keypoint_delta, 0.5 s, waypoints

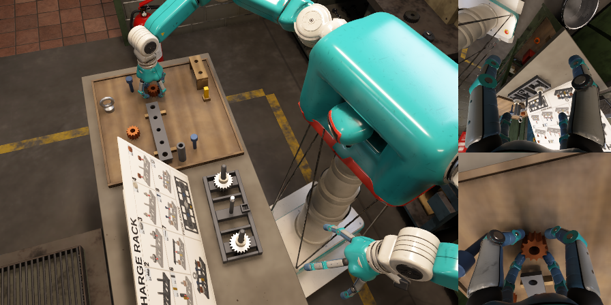R -224 978 859, 0 100 0, 79 0 -62, 46, tips 0 -30 123, 30 0 123, 0 30 123, -30 0 123. L 263 815 235, -34 92 20, 20 28 -94, 126, tips 0 73 123, 73 0 123, 0 -73 123, -73 0 123. Camera 1005, 3 85 53, 100 -3 0

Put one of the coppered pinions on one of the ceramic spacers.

R500500500511500492489500509t500504500i490500500m500490500r510500500 L500500500
